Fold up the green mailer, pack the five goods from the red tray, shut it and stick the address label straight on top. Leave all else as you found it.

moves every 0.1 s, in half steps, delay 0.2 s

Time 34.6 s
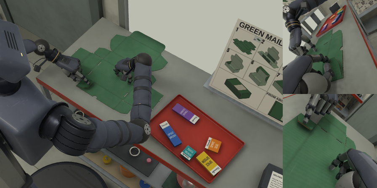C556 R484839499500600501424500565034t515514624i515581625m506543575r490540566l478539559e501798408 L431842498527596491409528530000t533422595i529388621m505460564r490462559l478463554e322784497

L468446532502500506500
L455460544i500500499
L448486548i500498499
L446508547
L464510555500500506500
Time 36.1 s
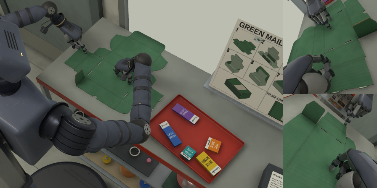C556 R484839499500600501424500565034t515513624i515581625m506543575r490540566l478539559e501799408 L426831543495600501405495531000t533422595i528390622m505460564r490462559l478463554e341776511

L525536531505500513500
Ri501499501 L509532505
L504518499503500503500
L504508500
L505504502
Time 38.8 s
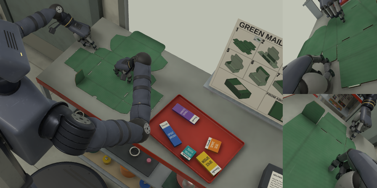C556 R484839499501600501424500565031t513515625i515579626m506543575r490540566l478539559e501798408 L436844554519598493407520531000t533422595i528396623m505460564r490462559l478463554e358785510

Rt503499500 L508508499493500481500i502490497
L509498496496500489500i503489496e502500499
Rt503499500i500504500 L510488494i503488496e489494504
L513480490e486498503
Rt503498500 L522474489i504487495
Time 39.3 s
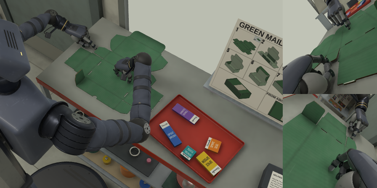C556 R484839499500600501424499564031t514515624i516579625m506543575r490540566l478539559e501798408 L437845554538592488413539528000t533422595i527395623m505460564r490462559l478463554e359789507

L529474486i504487495
Rt504498501i499505501 L525472488i502494497
L525474486500500506500i501496498
R500532496t504496501 L534476478505500517500i500498499
Ri499504500 L550482468507500523500
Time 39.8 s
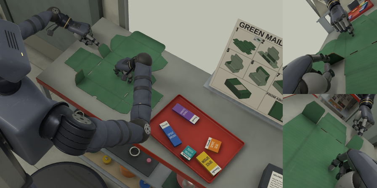C556 R484839499500600501424499564031t514515624i516580625m506543575r490540566l478539559e501798408 L442837550537592488412539529000t533422595i531383618m505460564r490462559l478463554e356788507

Rt505496501i499505500 L557492460i499501500
Ri499506500 L557508460i499502501
L551526465i499502501
Rt505495501 L541540473i499503501
Ri498506500 L531548481i499504501e522514491
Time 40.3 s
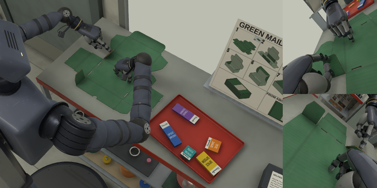C556 R484839499500600501423499564032t514515624i515579625m506543575r490540566l478539559e501798408 L454835541526596491409528530000t533422595i530383619m505460564r490462559l478463554e358787508

Ri498507500 L519542488i499505502e517510493
L509526496i499504501
Rt506494501 L500502504501500502500i500504501
L484470519502500506500i500504502
L469450531503500507500i500504502
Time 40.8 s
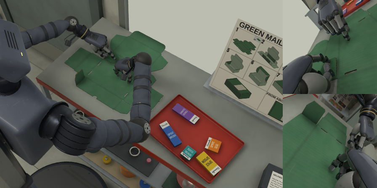C556 R484839499500600501423500564032t514514624i515580625m506543575r490540566l478539559e501798408 L459843536527596491409528530000t533422595i528389620m505460564r490462559l478463554e364790506

Rt505494501 L454454542i499504502
R503532492 L447476545i500499500
L447504545
Rt505493501i500505500 L456520537
L478516521
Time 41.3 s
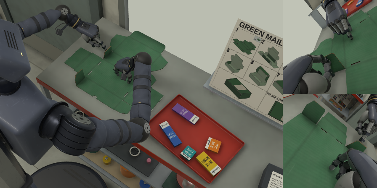C556 R484839499501600501423500564033t515514625i514581625m506543575r490540566l478539559e501798409 L448834545523597493408524530000t533422595i528392622m505460564r490462559l478463554e357785509

Ri500504500 L497508508
Rt502499500i501498500 L503504503
Rt501508499i501490500m500500498r500500498l501500499
Rt501515497i502482498m500500497r500500497l501500497
R503534490t501517497i502480498m500500497r500500497 L497498497499496503500
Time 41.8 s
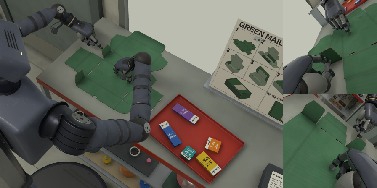C556 R484839500501600501424500564034t515514625i514583625m506543575r490540566l478539559e501798409 L443836549523597493408524530000t533422595i529391622m505460564r490462559l478463554e355785509

R502538493t501515498i502483498m500500497r500500497l501500497 L481488486499482509500
R498540494t501509499i501493499m500500497r500500497 L467480476501468513500e413480498
Rt501504500i500502500m500500497r500500497l500501498 L459480473501464513500
Rt501502500i500505501m500500497r500500497l500500498 L463484476499466513500
Rt501501501i500507502m500500497r500501498l500501498 L468488478499466513500
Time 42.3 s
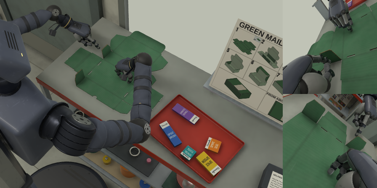C556 R485839499501600501424500565023t514518623i516568624m506544570r490540562l479539555e501798408 L438833544518598497403518515000t533422595i529391622m505460564r490462559l478463554e345783509

Rt501500501i500509502l500501499 L469490480499464513500
Rt500499501m500500501r499502500l500501501 L466492479499464513500
Ri499510502m500500502r499501502l500500502 L467496483499464513500
Rt500498501i499511502m500500503l500499503 L468498485499464513500
Rm500500503r500499503 L470502484501466514500
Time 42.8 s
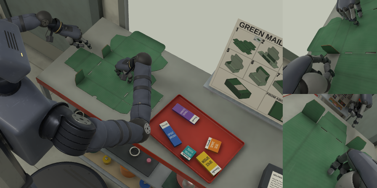C556 R485839499501600501424501565023t515517623i516568623m506544567r490541560l479541554e501798408 L427829538506600501402506483000t533422595i529391622m505460564r490462559l478463554e329775507

L471504486510468513500
Rm500500502l500500501 L470508488514468514500
Rm500500502r500500501 L469512486516468513500
Rt501498501r500500501l501500501 L471514488516468513500
Rr500500501 L472516489518468512500
